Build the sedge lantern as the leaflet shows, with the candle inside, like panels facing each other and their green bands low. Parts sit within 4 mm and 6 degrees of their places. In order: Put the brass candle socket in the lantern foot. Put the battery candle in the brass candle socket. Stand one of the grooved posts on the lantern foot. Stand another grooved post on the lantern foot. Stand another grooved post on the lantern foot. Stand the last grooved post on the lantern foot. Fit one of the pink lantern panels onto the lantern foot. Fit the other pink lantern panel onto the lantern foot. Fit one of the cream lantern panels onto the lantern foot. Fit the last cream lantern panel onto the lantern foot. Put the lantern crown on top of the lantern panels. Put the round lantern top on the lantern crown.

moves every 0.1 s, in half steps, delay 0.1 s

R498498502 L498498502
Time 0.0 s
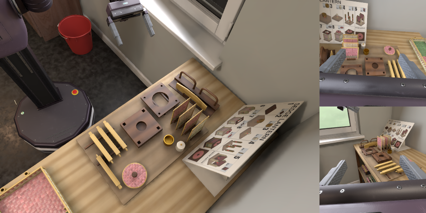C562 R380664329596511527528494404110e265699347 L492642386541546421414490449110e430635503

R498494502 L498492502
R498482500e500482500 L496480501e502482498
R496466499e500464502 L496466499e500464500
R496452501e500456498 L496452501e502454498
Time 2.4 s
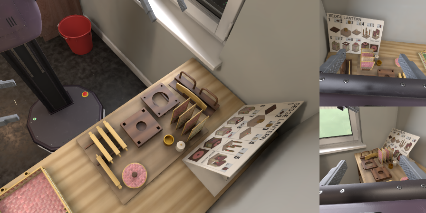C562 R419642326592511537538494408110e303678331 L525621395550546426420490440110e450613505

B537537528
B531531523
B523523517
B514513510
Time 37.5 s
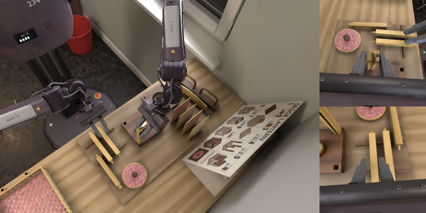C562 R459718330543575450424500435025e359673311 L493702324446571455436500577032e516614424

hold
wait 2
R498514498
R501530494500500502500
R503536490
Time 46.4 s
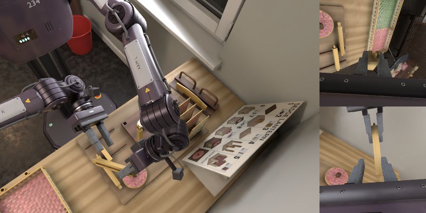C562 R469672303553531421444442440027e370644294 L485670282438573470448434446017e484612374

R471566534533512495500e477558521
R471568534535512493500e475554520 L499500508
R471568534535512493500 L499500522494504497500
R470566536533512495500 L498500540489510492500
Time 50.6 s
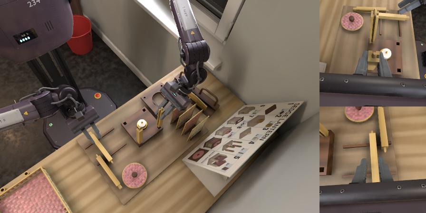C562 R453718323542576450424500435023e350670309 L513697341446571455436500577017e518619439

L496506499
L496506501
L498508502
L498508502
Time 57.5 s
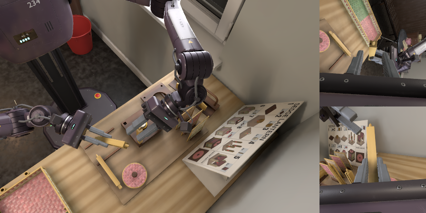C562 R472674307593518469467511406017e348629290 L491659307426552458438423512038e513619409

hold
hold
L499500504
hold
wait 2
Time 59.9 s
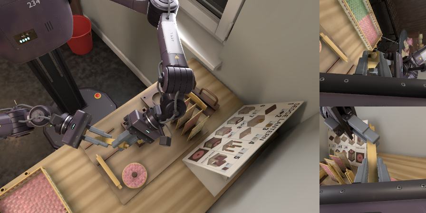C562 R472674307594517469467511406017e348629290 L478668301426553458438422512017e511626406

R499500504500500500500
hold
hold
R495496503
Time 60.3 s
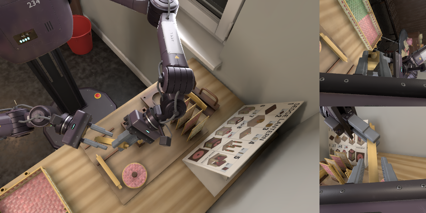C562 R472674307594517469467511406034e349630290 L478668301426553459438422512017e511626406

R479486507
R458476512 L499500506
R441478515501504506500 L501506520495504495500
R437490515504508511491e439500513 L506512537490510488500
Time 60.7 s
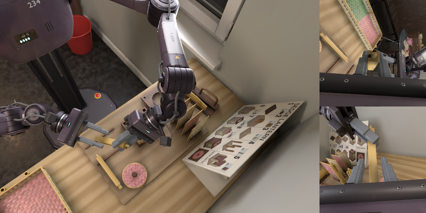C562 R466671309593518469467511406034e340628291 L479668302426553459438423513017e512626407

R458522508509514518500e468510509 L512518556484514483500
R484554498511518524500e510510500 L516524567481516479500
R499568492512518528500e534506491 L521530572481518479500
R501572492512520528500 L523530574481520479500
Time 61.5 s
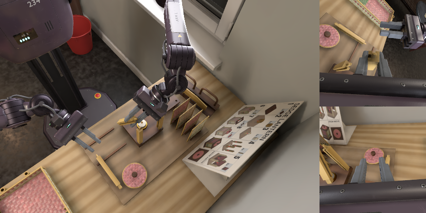C562 R459693307570554454440509420025e346637292 L487679330434563460426454548017e517625435

R493568493512520528500 L517526571481520477500
R491568493512518526500 L519528572481518477500
R491564495511516524500 L520528570479518477500
R493558495509514522500 L518526569479520477500
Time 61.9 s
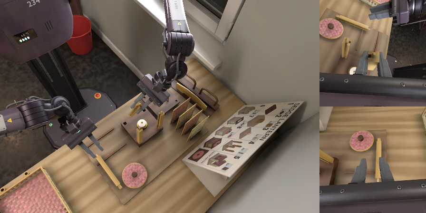C562 R458708305551570451428504430025e354655298 L492686345440568459428475564017e516624450

R497548493506510515500 L516524569481518479500
R501538494 L515526563483516481500
R501520496 L510528544488512486500
R496506497500500500500 L504528525493508491500
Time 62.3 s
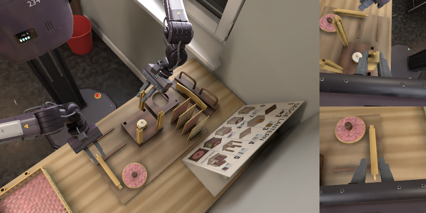C562 R458718304542576450424499435025e358659300 L496692359445571456434496575017e513623462

L500518510
R498498500
hold
hold
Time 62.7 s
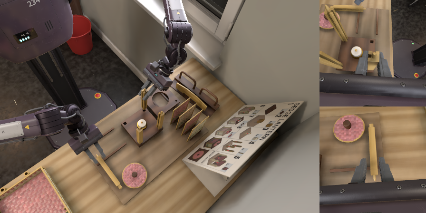C562 R458718304542576451424499435025e358659300 L496695361446572456436499577017e513624463

hold
hold
L496498499
L496496497
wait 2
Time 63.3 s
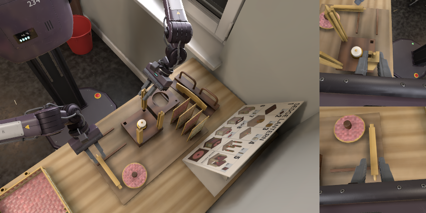C562 R458718304542576451424499435025e358659300 L496695361446572456436499577017e513624463

hold
L498500502
L498504502
L498506500
L498506500
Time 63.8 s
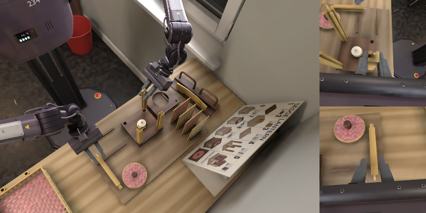C562 R458718304542576451424499435025e358659300 L497696361446572456436499577017e513624462

L496506499
L496508499498500498500
L498508502
L498508502
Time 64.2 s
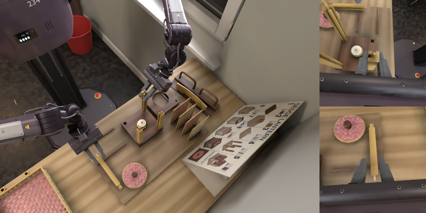C562 R458718304542576451424499435025e358659300 L496698361446572455436500577017e513624462

L498508500
L496508499
L498508500
L498508502
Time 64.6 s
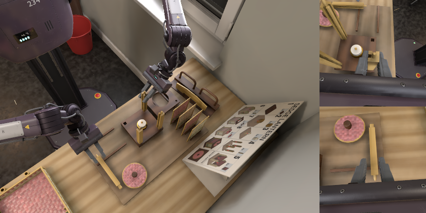C562 R458718304542576451424499435025e358659300 L496700361446572455436500577017e513625462

L498508502
L498508500
L496506499500500500515
hold
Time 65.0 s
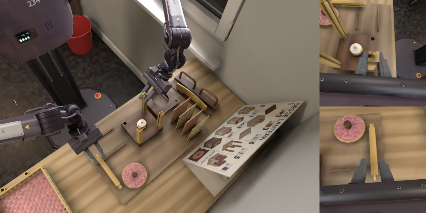C562 R458718304542576451424499435025e358659300 L497702361446572455436500577017e513625461

hold
hold
hold
hold
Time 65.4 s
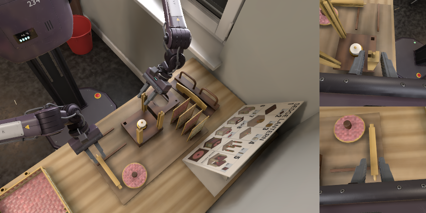C562 R458718304542576451424499435025e358659300 L496702361446572455436500577032e513625461

L498498502
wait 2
R499514496500502500500
R501530492
R503536490
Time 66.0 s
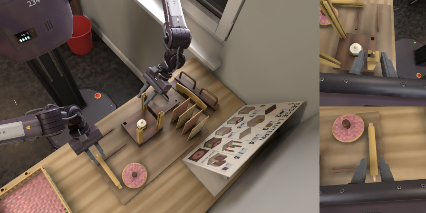C562 R458721303541576450423499436025e358658299 L496702361446572455436500577032e513625461

R503534490500500500500
R503530492
R503526496
R498514498
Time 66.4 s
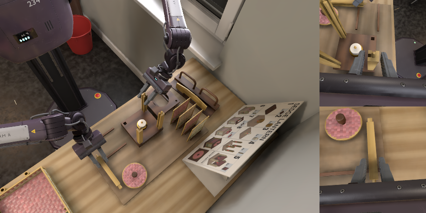C562 R460729301541576450423499436025e360656299 L496702361446572455436500577032e513625461

R498502500
hold
R498500500500500500475
hold
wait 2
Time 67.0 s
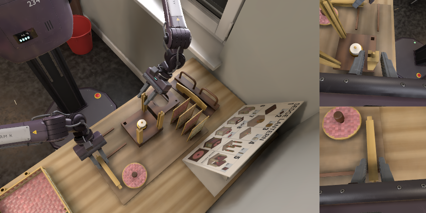C562 R460729301541576450423499436024e361656299 L496702361446572455436500577032e513625461

hold
hold
R498494502 L500496502
R498472502502500500500 L509482509
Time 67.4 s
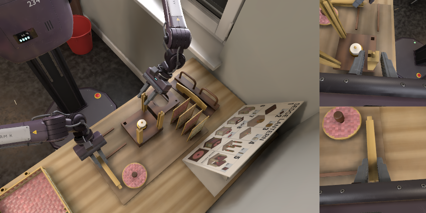C562 R460729301541576450423499436017e360656299 L497702361446572455436500577032e513625462

R498448502505502497500 L524466518
R501446508512506490500 L541456520
R506456517521510483500 L559456513502500498490
R509468520527512480500 L576466493e512486461
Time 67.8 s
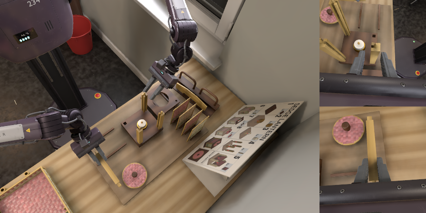C562 R461719304545578456421511439017e357659300 L506694365447572456436500577032e512623463

R509474520528512478500e480500499 L584476476502500498500e521486440
R509478520528512478500 L589478471502498498500
R509474520528512478500 L587480473502498498500
R507476521528510478500 L581484476
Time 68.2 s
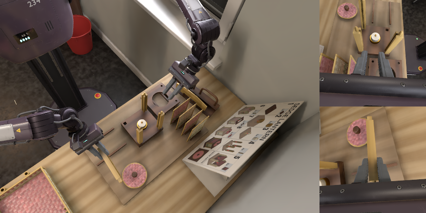C562 R463714308554578468420535452017e352659300 L526689359448573456435499576022e516620449

R507474521528510476500 L568488478501498496500e508474422
R509474520530512476500 L541506484e502478446
R509474520530512478500 L516520490e503492468
R507474521528512478500 L500518498
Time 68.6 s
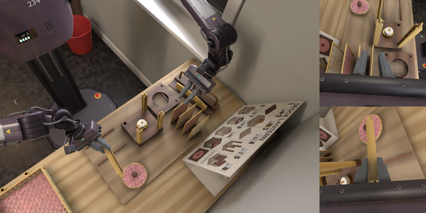C562 R466708312565573479424558469017e346660301 L536690355449574456435500576022e518616438

R509472522528512478500
R509474522530512478500 L496500501
R509474520529512480500
R509476522531514484500
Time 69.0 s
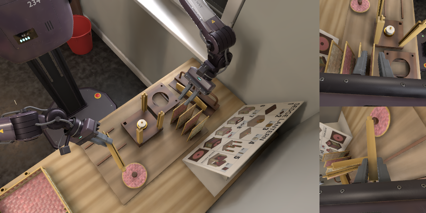C562 R468703317574566488433574490017e341661303 L536691355449574456435500576022e518616438

R509478524532514489500
R508480526533514493500
R508484528535512499500
R508486529534512503500
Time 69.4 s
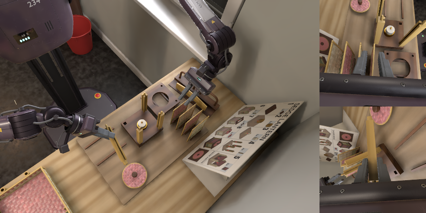C562 R470699322577564496438576517017e343664305 L536691355449574456435500576022e518616438

R508488528535512507500
R508492528535510511500
R508492529534510513500
R506492529532510515500
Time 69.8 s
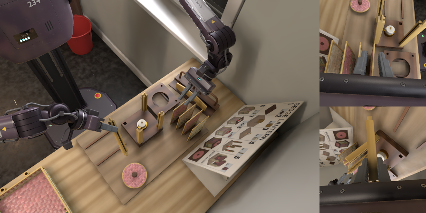C562 R473697328572569508435564541017e351666305 L536691355449574456435500576022e518617438

R506492529532508515500
R506492529534508515500
R506492529534508515500
R506492529532510515500
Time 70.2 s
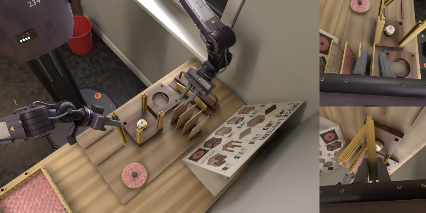C562 R475695335565573522432543560017e360667305 L536691355449574456435500576022e518616438

R506490529532510515500
R506490529534508513500
R508490529534508513500
R506490529532508515500e527490498
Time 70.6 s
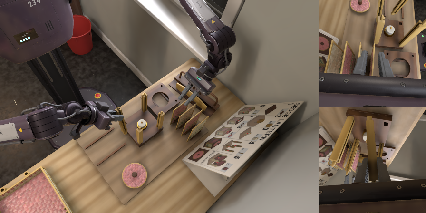C562 R477694341559572536433518572017e367667307 L536691355449574456435500576022e518616438

R506492527528508514500e522482491
R503504519521506509500e513492496
R500514512514504504500
R497512506508502501500
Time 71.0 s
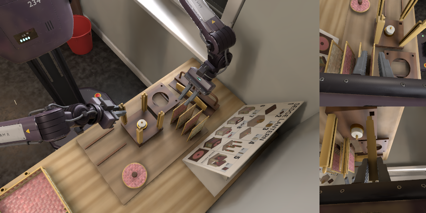C562 R478695346555570545436501577017e369666306 L536691355449574456435500576022e518617438

hold
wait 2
R498500500
R498502500
R498504500
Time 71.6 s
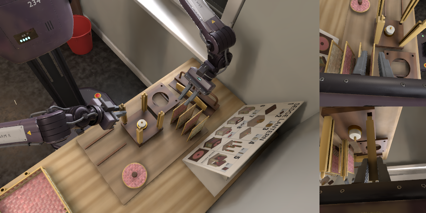C562 R479695346556569546436500577017e369666306 L536691355449574456435500576022e518616438

R498506502
R498506502
R498506502
R496508499
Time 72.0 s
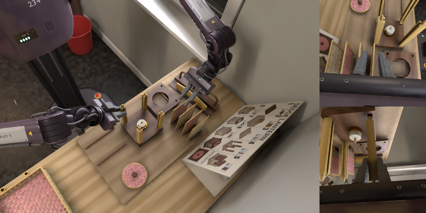C562 R479697346556569546436500577017e369667307 L536691355449574456435500576022e518616438

R496508499
R496508501
R498508500
R498510500
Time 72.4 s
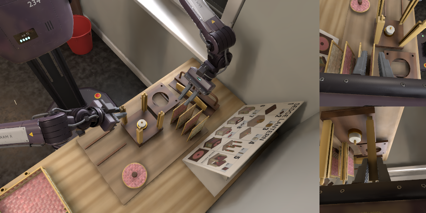C562 R478699346555569546436500577017e368668307 L536691355449574456435500576022e518616438

R498508500498500500500
R498508500
R498506500
R498506500500500500515
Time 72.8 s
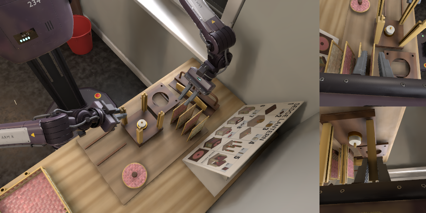C562 R479701346555570546436500577017e368668308 L536691355449574456435500576022e518616438

hold
hold
hold
hold
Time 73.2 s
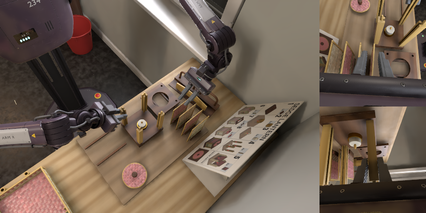C562 R479702346555570546436499577032e368668308 L536691355449574456435500576022e518616438

hold
hold
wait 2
L494516499
L492534497502500500500
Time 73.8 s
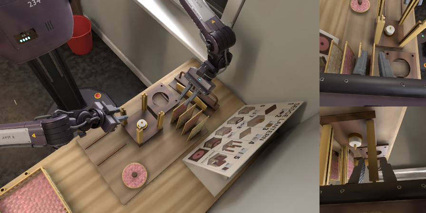C562 R479702346555570546436500577032e368668308 L536693355449574456435500576022e518617438

L490540497
L492536497
L492534497
L490528497
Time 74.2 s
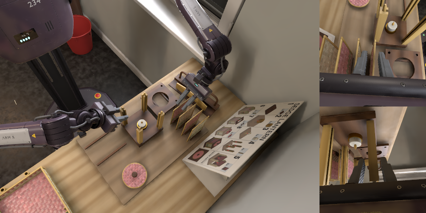C562 R479702346555570546436500577032e368668308 L535701354449574457435499576022e518621436

L492514499
L496504499
hold
L496498501500500500478
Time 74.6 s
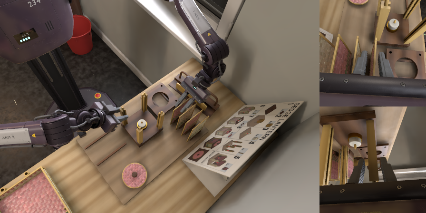C562 R479702346555570546436500577032e368668308 L535704354449574456435499576022e518622435

hold
hold
hold
hold
hold
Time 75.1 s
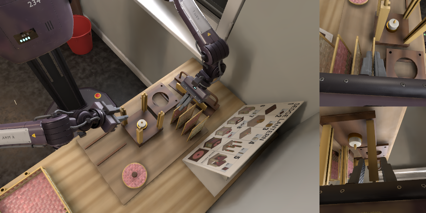C562 R479702346555570546436500577032e368668308 L535704354449574456435499576003e518622436

R494496499 L496494499
R483480489 L496476501
R471466477498500500507 L496456501
R469464467492494497500 L494440499
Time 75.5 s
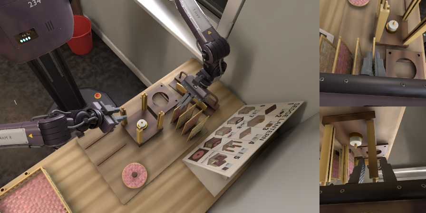C562 R476698343555570545436500577032e366667306 L535699354449574456435500576002e518620437

R475474466484486496500 L492430497
R488490470479480495500 L491418495
R500506474475476494500e517466478 L489408492
R504510476473474494500e518458476 L489400492e494448497
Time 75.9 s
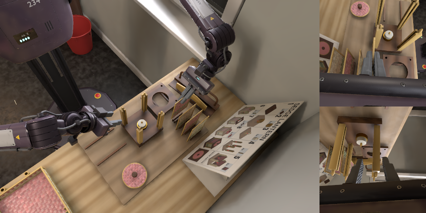C562 R473696337552575542426514566039e366661302 L533682352449574456434500576002e517613439

R504508476473476494500e517466482 L485398494e492438497
R502508476473476492500 L483398491e491444495
R502510476473474492500 L477406488e490450488
R504510474473476494500 L456432473500502500500e493470491
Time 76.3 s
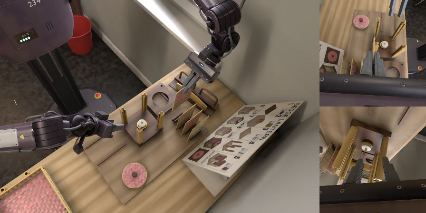C562 R474698331548580535417530546039e368655299 L530660350449574456435500576002e515601441

R504510476473476494500 L432464455e499496492
R504510476473476494500 L419488447500502500500e503510490
R504508474473476492500 L415496445e505516483
R504510474473476492500 L417498447
